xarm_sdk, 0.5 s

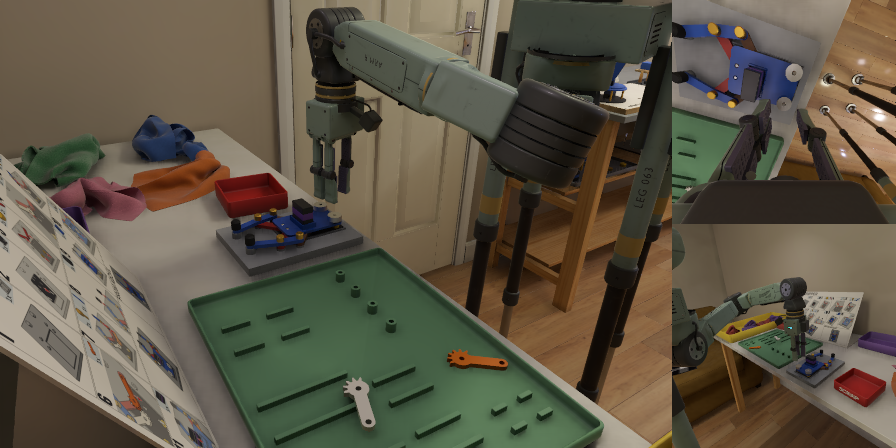R 499 -256 98, 0 0 -100, -100 4 0, 33. Camera 1118 265 436, -68 -57 -45, -64 76 1
arm.set_servo_cartesian([499.0, -255.8, 97.7, 179.9, 0.0, -92.2])
arm.set_gripper_position(235)

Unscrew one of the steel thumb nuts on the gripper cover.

arm.set_servo_cartesian([499.2, -255.7, 90.1, 179.9, 0.0, -92.2])
